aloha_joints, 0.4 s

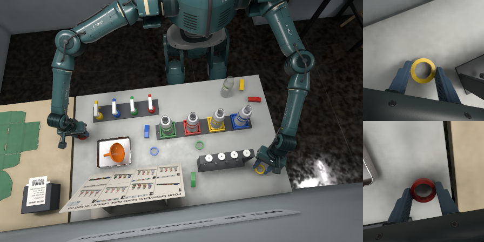R joints 69 71 -104 53 -74 59 -21, 398 -628 27, 0 0 -100, 0 -100 0, 42. L joints 72 21 -100 40 -80 44 -20, 666 193 30, 33 -23 -92, -58 -81 0, 42. Torso joints 435. Base. Camera 749 -167 1021, -34 3 -94, 13 99 -1
[1.264, 0.362, -1.746, 0.702, -1.396, 0.771, -0.350, 0.38, 1.212, 1.238, -1.814, 0.931, -1.296, 1.035, -0.368, 0.38, 0.435, 0.000, 0.000, 0.000]

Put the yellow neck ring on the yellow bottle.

[1.399, 0.529, -1.828, 1.003, -1.433, 0.791, -0.187, 0.35, 1.375, 1.363, -1.786, 1.186, -1.451, 1.179, -0.198, 0.35, 0.431, 0.000, 0.000, 0.000]
